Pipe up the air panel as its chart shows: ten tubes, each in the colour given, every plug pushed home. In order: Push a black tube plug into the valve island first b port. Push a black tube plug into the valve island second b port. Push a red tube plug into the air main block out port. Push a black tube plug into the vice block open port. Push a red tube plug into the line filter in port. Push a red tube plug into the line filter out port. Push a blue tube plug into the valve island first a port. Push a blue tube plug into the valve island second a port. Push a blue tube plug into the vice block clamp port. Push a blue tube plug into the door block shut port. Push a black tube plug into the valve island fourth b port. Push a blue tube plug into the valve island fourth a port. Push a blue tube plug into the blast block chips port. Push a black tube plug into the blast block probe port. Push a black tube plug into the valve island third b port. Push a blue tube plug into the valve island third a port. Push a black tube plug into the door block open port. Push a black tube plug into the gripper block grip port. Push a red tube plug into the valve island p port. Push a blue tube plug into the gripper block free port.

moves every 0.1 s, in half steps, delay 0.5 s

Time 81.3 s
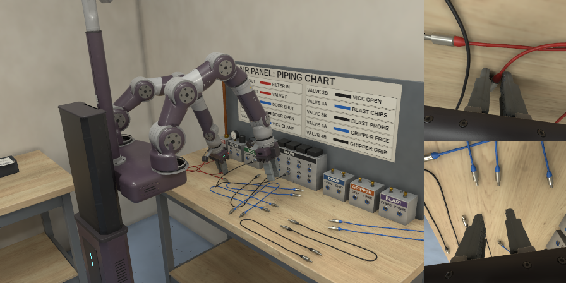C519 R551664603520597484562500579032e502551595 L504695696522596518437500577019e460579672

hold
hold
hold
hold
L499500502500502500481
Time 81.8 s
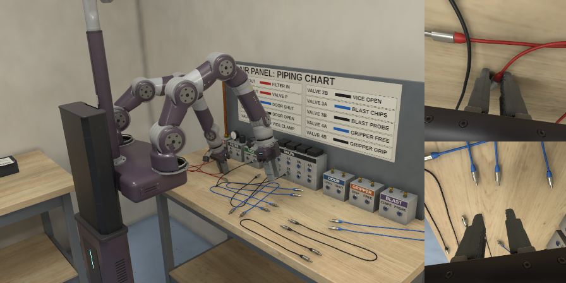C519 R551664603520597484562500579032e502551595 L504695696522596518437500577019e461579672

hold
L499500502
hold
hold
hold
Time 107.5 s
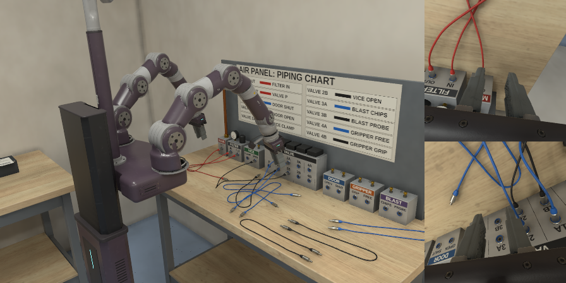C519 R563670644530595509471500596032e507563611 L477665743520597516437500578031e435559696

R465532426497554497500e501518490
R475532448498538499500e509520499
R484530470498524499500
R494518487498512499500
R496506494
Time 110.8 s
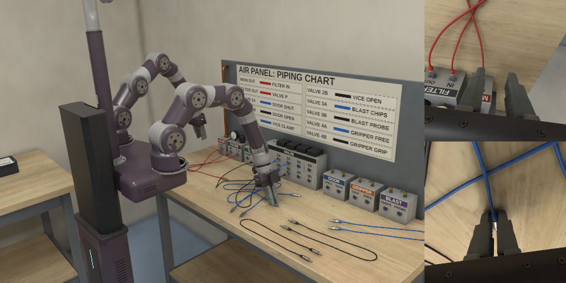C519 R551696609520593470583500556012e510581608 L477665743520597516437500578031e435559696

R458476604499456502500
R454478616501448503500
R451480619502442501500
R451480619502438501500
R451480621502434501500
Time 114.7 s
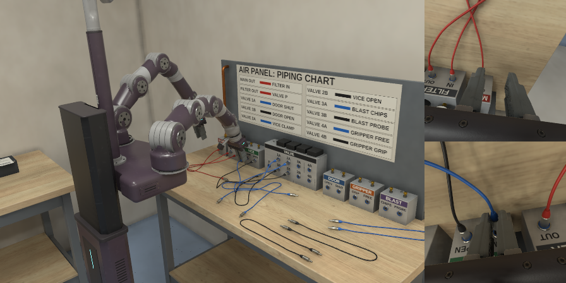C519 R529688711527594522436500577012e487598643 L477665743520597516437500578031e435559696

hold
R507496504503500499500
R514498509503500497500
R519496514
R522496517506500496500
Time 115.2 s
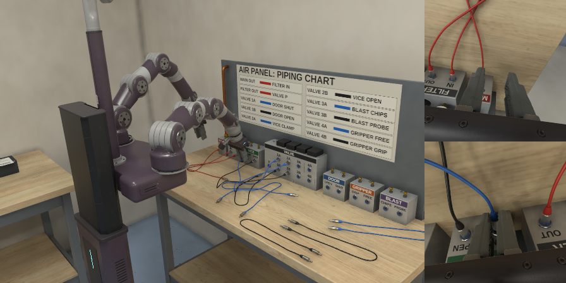C519 R530688712527594522436500577012e487600644 L477665743520597516437500578031e435559696

hold
hold
R507496504503500497500
R502498501503500499500
R497498497502500501500
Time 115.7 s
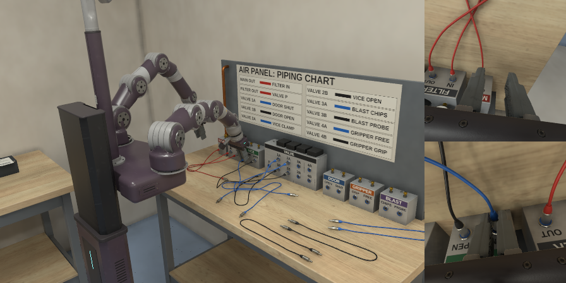C519 R531688712527594522437501577012e488603644 L477664742520597516437500578031e435559696

R494498494500500500500
hold
hold
R494498494499500502520 L480496517
R492496491 L463496543
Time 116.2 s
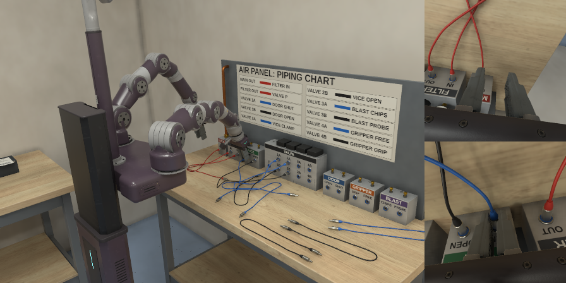C519 R532688713528593523437500577012e488604644 L477665743520597516437500578031e435560696

R485480487 L448498565500502500500
R481458481499504502500 L441498573
R474448469497518503500 L451498562
R469446459496536507500 L466498541
R467444447494552513500 L484498518502502501500
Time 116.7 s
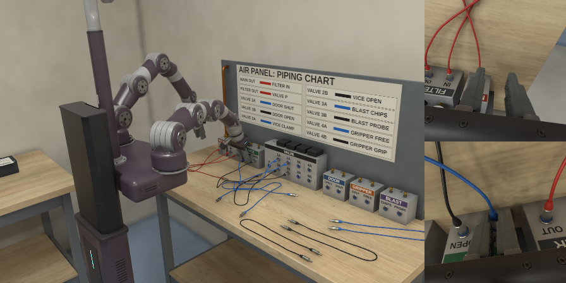C519 R532689713528593523437500578026e488602644 L475665746520597516437500578031e435559696

R463444440493562517500 L495496503
R459448437493562517500
R460452441493556515500
R467462452496542511500
R476472465498526508500
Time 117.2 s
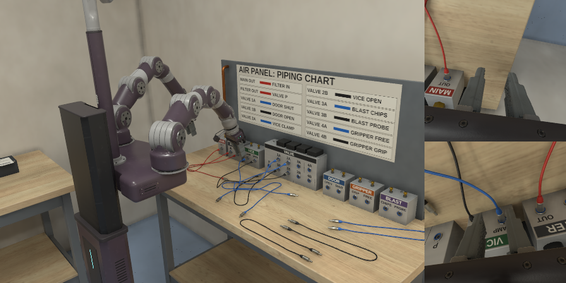C519 R526678706528595516451499587032e485588642 L463665761520597515438501578031e427564705

R486486479
R495494490497504501500 L501498498
R499498496
hold
hold
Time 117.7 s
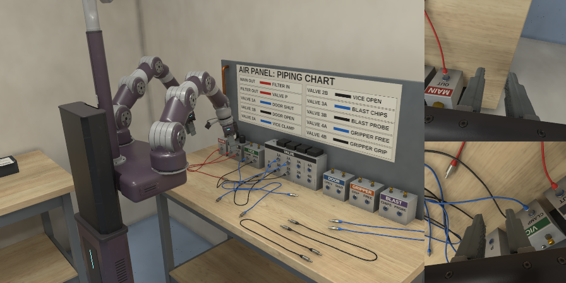C519 R516666693521598502496499600032e481573638 L463664761520597516438500579031e426564705

hold
hold
L501496496
hold
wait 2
B500498500
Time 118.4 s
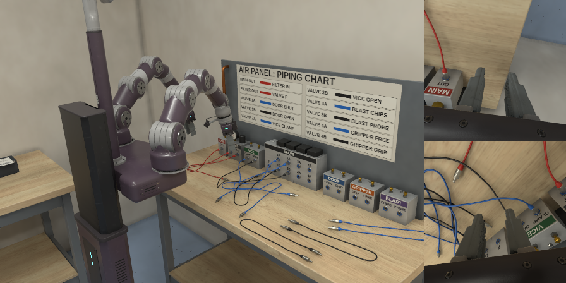C519 R515665692520598500499500600032e480571637 L463665761520597516438500579031e426564705

B500490500
B501480500
B501469500
B501459499
B501450499
B501443499
B501438499
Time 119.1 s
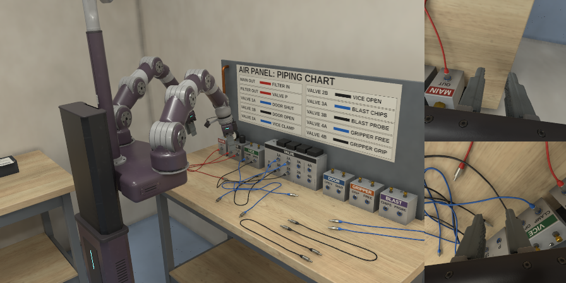C519 R516665690520598500499501600032e481571636 L464665760520597515438500579031e428564704

B501434499
L499498497 B501431499
B501431499
B501432499
B501435499
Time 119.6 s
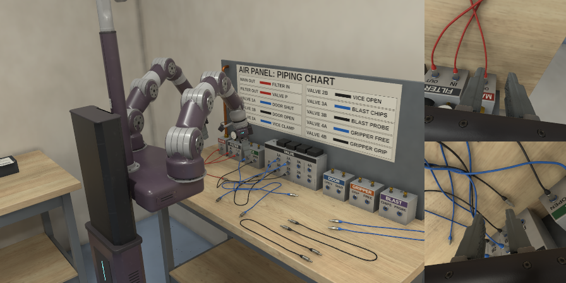C519 R534665670520598500499500600032e497570618 L482664740520597516439500579031e443564687

B501440499
B501447499
B500455499
B500464499
B500474499
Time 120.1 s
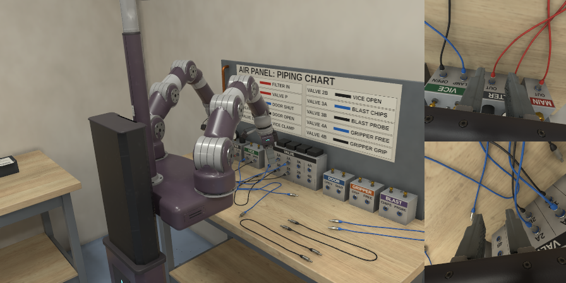C519 R557665643520598500500500600032e520571591 L506664713520597516439500579031e466564660

B501485500
hold
hold
hold
hold
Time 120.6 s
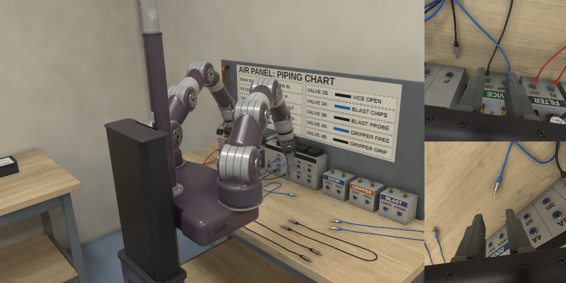C519 R574665623520598500500500600032e537571570 L522664693520597516439500579031e483564639

hold
hold
hold
hold
hold
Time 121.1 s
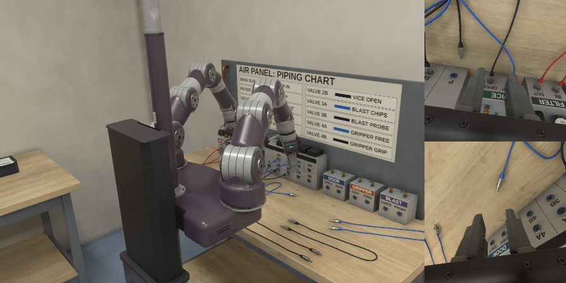C519 R574665623520598500500500600032e539571568 L523665693520597515439500579031e486564636

hold
R493522502501504498500
R486548510500508494500
R479570519499514489500
R478576522500518487500
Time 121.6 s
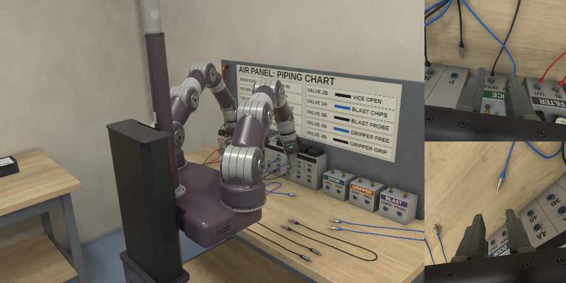C519 R575665622520598500500500600032e539571568 L523664692520597516439500579031e486564636

R482564517501514490500
R486544510501508492500
R492522504
hold
hold
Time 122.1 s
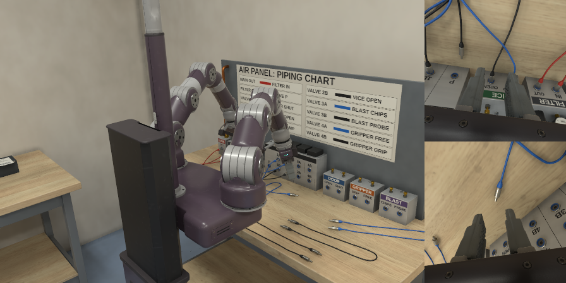C519 R572676625525597497508501600032e537578572 L523664692520597516439500579031e486564636

hold
R508516496502502501500
R512536495502504501500
R514546496502504501500
R513542498
R509532497503502499500
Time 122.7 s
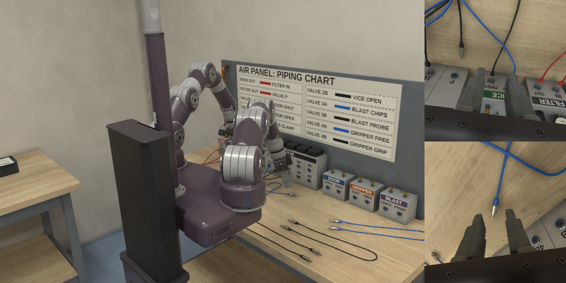C519 R569684628529596495513501599032e534589576 L523664692520597516439500579031e486564636

R503520497
R501510498
R499506497
hold
hold
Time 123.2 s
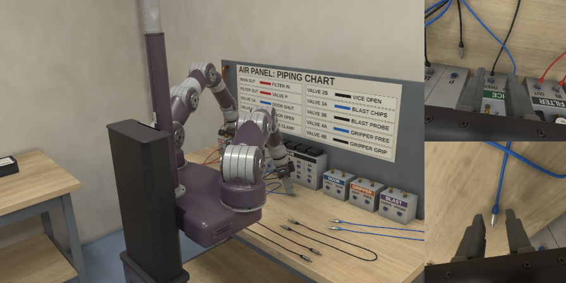C519 R572693628528596495516500599032e536596577 L523664692520597516439500579031e486564636

R499502496
R499504497
hold
hold
R499504497500500500468
R499502497
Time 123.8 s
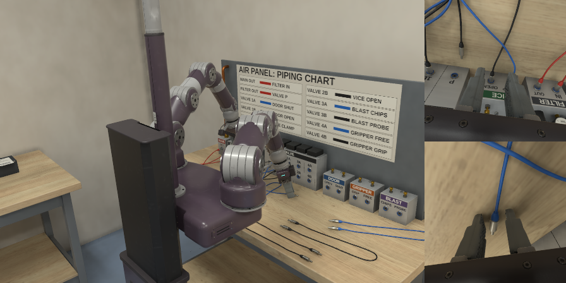C519 R572697628529596496516499599032e537599577 L523664692520597516439500579031e486564636

hold
R501502498
hold
hold
hold
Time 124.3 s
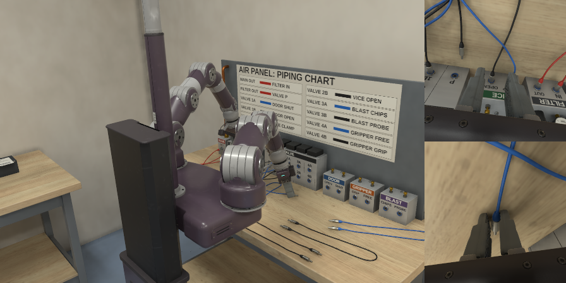C519 R572697627529596496516500599012e537600577 L523664692520597516439500579031e486564637

hold
R502478494500498500500
R505456491500496500500
R513444487500488500500
R521450480500482500500
R534460473500474500500
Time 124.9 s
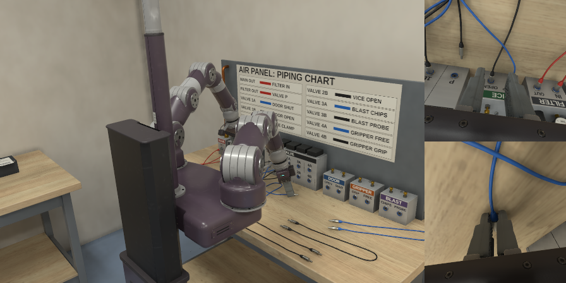C519 R572697628529596496516499599012e537600577 L523664692520597516439500579031e486564637

R545472466498468499500
R560478458498456499500
R571484449500446500500
R577486443500440500500
R577490443501440498500
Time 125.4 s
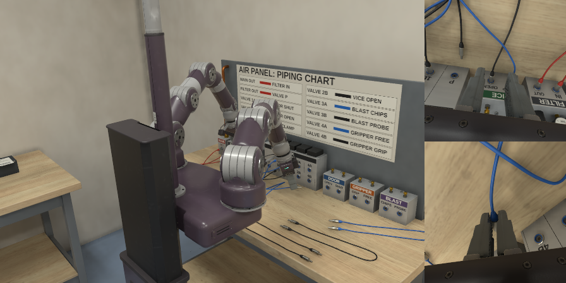C519 R576686625529596500506499600012e538589574 L523664692520597516439500579031e486564636

R571496449501450498500
R563504459499462497500
R553516473498474499500
R542522486500484500500
R530526497
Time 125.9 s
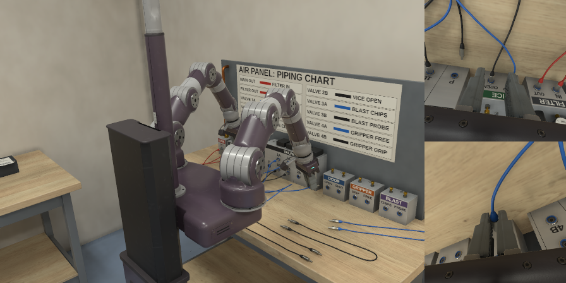C519 R593682613526596512460499592012e549578565 L523664692520597516439500579031e486564636

R520524504501498498500
R508514502
R503502499
hold
R499498497
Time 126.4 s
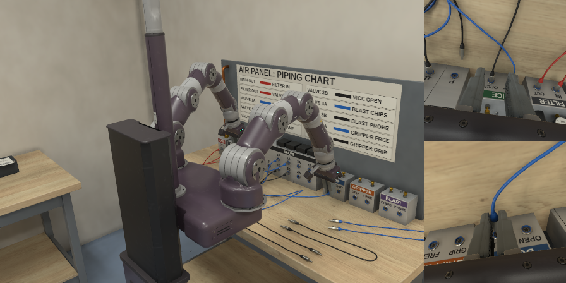C519 R608686606522596519437499578012e561580558 L523664692520597516439500579031e486564637

hold
hold
R504498501
R507496504500498500500
R509496505
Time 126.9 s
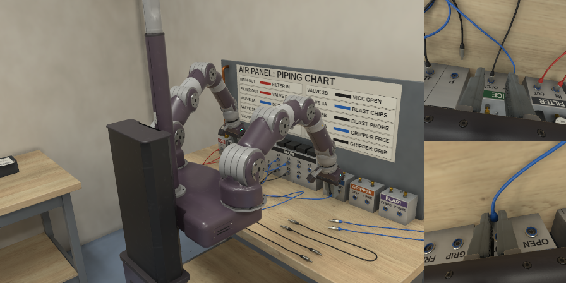C519 R610689607523596519437500578012e562584559 L523664692520597516439500579031e486564636

R511498506
R511498506
R510498507
hold
hold
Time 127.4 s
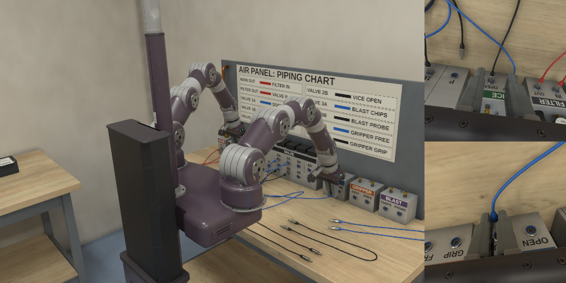C519 R611689608522596519436500577012e562585559 L523664692520597516439500579031e486564636

hold
R502498501
hold
R509498505
R513498511503500497500
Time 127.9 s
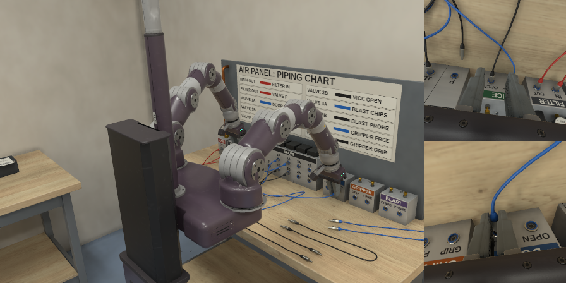C519 R613689609522596519437500577012e563587560 L523664692520597516439500579031e486564637

R519498514
R522496517
R519496514
hold
R508496507
R504498501503500497500
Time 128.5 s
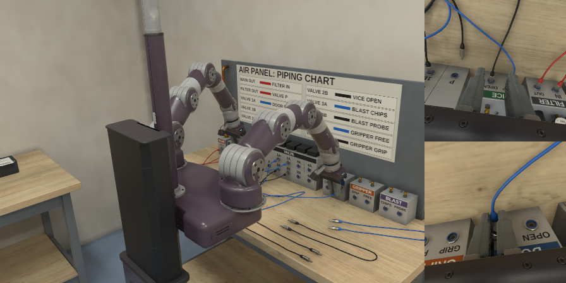C519 R613689609522596518437500577012e564588560 L523664692520597516439500579031e486564637

R501498498
R497498497501500498500
R495498496
hold
hold
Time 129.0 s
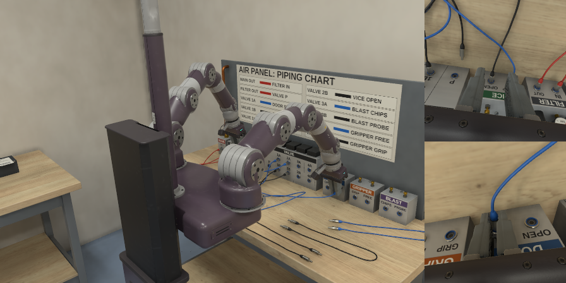C519 R614689610522596518437500577012e564590560 L523664692520597516439500579031e486564637

R497498497499500502520
hold
hold
hold
R497494495
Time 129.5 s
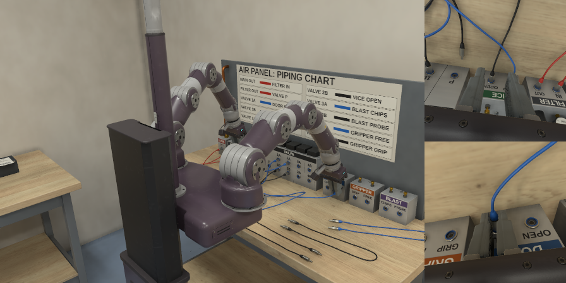C519 R614689610523596518437500577012e564588560 L523664692520597516439500579031e486564637

R490478486
R479460474503504499500
R467454454502514501500
R459460437500526500500
R457474419500538500500
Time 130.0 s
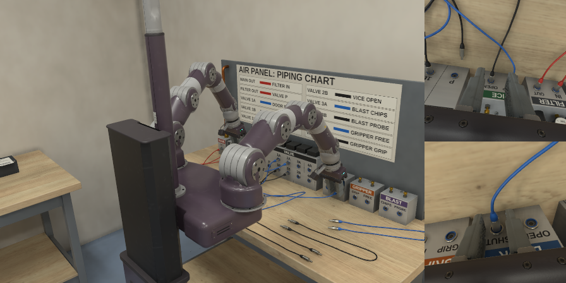C519 R614689610522596518437500577032e564588560 L523664692520597516439500579031e486564636

R452486407500546500500
R448494393498558499500
R445498384498568499500
R442500380498572499500
R443500383498572499500
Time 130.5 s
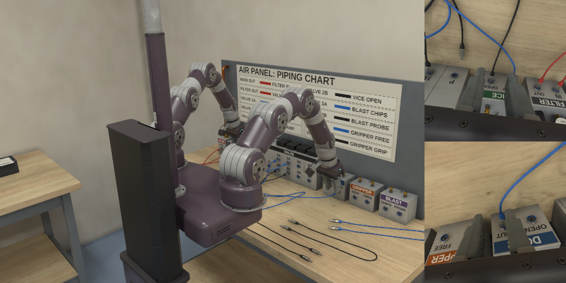C519 R608680602525595517445499583032e560574556 L523664692520597516439500579031e486564636

R443502383498574499500
R443502383498574499500
R440504380496572499500
R437506377496570499500
R439510384496560499500
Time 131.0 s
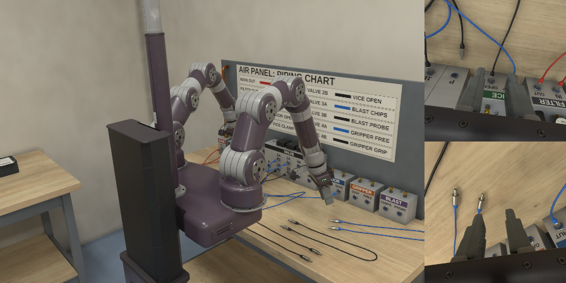C519 R594678575531595502495499600032e550564545 L523664692520597515439500579031e486564637

R448516401498546499500
R463524431497532501500
R479528462497520501500
R490520484
hold
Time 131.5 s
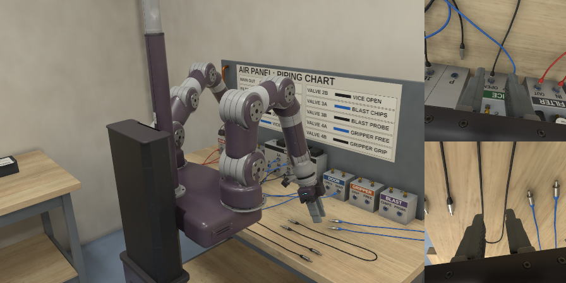C519 R579679545528594482556499583032e540562532 L523664692520597515439500579031e486564637

hold
hold
hold
R501518492500502500500e515514511
R502538488e526526517
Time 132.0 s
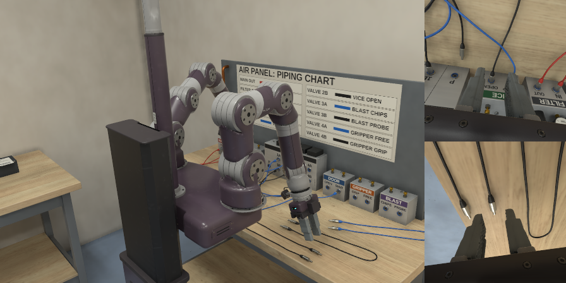C519 R571684530522594475576500565032e538565527 L523664692520597516439500579031e486564637

R504546489500502500500
R503542490
R501530492501502498500
R499520496e508518507
R499512497
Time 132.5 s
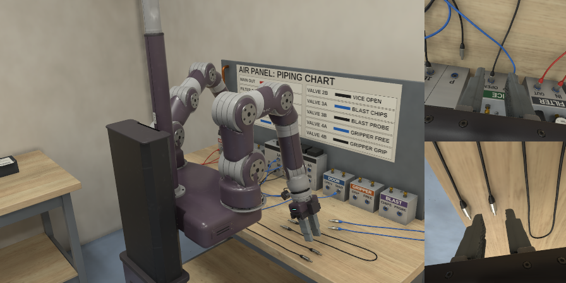C519 R571686529522594474576500565032e539566528 L523664692520597516439500579031e486564637

R500508500
R499506497
hold
hold
R497502501
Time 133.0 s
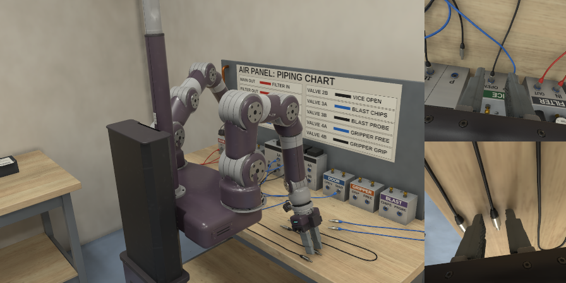C519 R571695527522594473577500564032e543574530 L523664692520597516439500579031e486564636

R495500503
R495498503
hold
hold
hold
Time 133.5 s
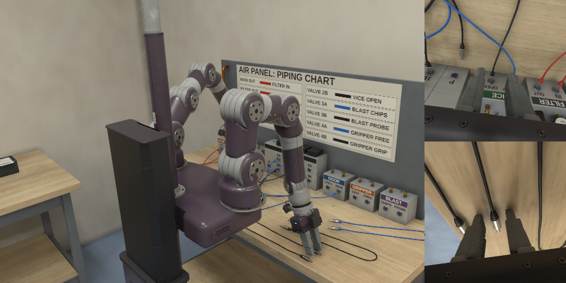C519 R571696527522594473577500564032e544575531 L523664692520597516439500579031e486564637

R501500498500500500468
hold
hold
hold
R499498497
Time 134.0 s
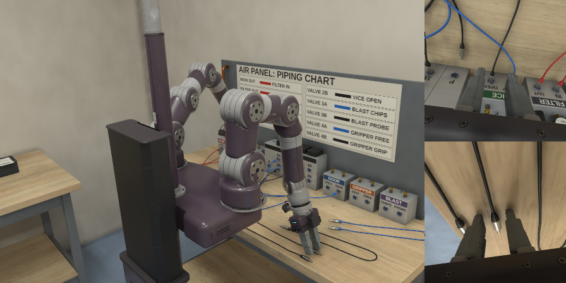C519 R571696528522594473577500564032e543574531 L523664692520597516439500579031e486564637

hold
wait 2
R499474504500498500500
R500450513500494500500
R504442533500488500500
R507450557500480500500
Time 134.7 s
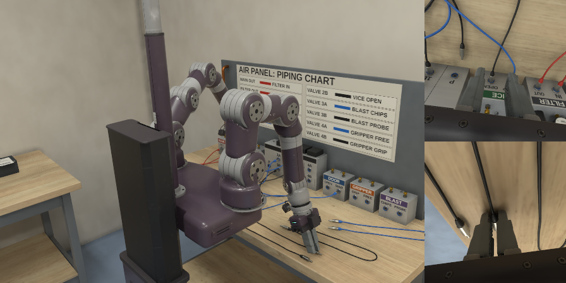C519 R571696528522594473577500564012e543574531 L523664692520597516439500579031e486564637

R510466585498468499500
R515476610498456499500
R516484627500444500500
R517488638502436501500
R516494640503432499500
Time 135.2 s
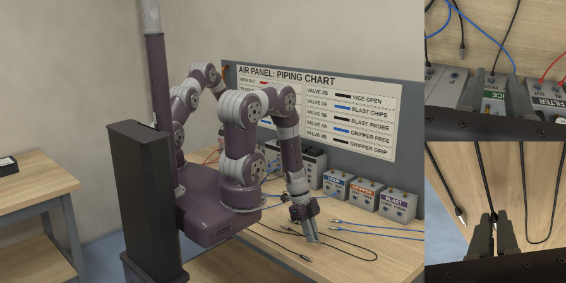C519 R571687533524594475573499569012e541567531 L523664692520597516439500579031e486564637

R516496640503428497500
R515496642503426497500
R513496643503426497500
R514496641503430497500
R514496641503432497500
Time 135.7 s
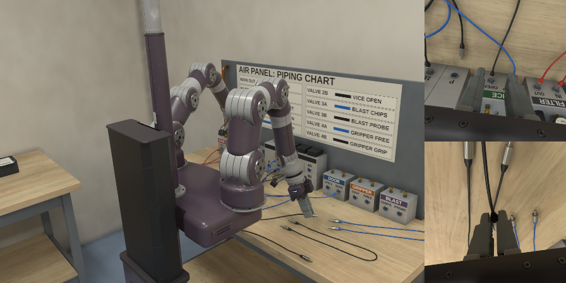C519 R576682565533593487534501594012e539565544 L523664692520597516439500579031e486564637

R512496638503440499500
R514500633503448499500
R520512614504460499500
R523522591505472497500
R523526558505484497500
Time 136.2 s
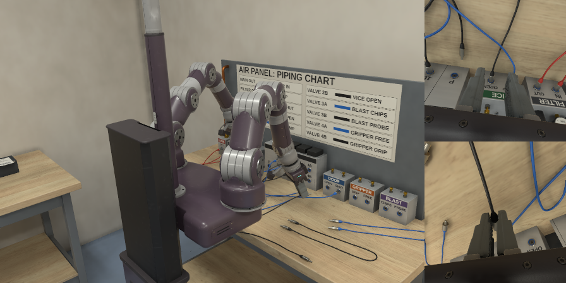C519 R579682602536593510471501596012e539571558 L523664692520597516439500579031e486564637

R519524531
R513514511
hold
hold
hold
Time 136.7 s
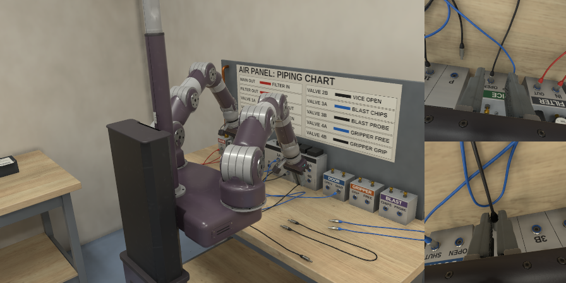C519 R584686632530592523438501579012e543583571 L523664692520597516439500579031e486564636

hold
R503496499497502503500
R504494501494500506500
R504494506496500507500
R508496507
R510498507499500502500
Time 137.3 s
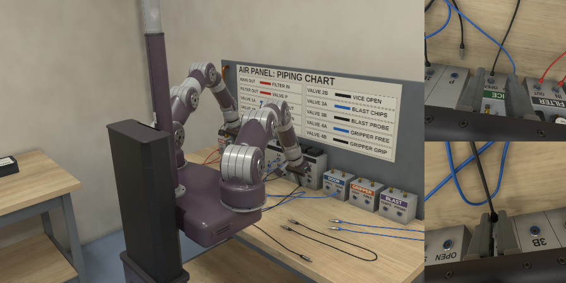C519 R586689634530592525437500578012e545589572 L523664692520597516439500579031e486564636

R510498507
R511498506
R511496506
R508496502
hold
